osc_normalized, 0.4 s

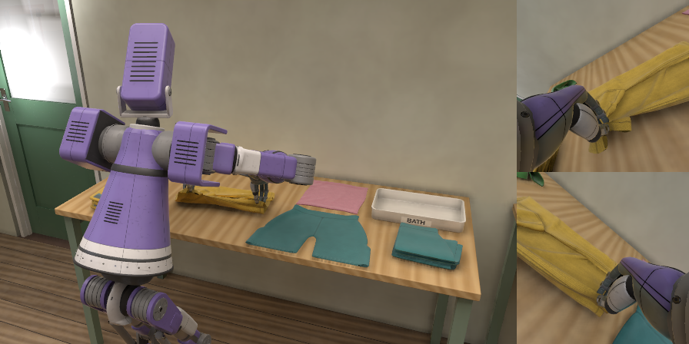R 505 -178 58, -5 -1 -100, 99 14 -5, 0, tips 16 44 122, 21 58 125, 5 55 124, -12 53 121. L 446 96 95, -4 -1 -100, -96 -29 5, 0, tips 16 -43 122, 21 -57 125, 4 -55 124, -12 -53 122. Base. Camera -992 -779 879, 85 34 -39, 36 -93 -1

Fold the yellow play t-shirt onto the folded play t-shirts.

[0.125, 0.019, 0.062, -0.018, 0.122, 0.000, 1.00, 0.000, 0.000, 0.000, 0.000, 0.000, 0.000, 0.000, 0.000, 0.000, 0.000, 0.000, 0.000, 0.246, 0.032, 0.099, -0.026, 0.119, -0.199, 1.00, 0.000, 0.000, 0.000, 0.000, 0.000, 0.000, 0.000, 0.000, 0.000, 0.000, 0.000, 0.000, 0.000, 0.000, 0.000]
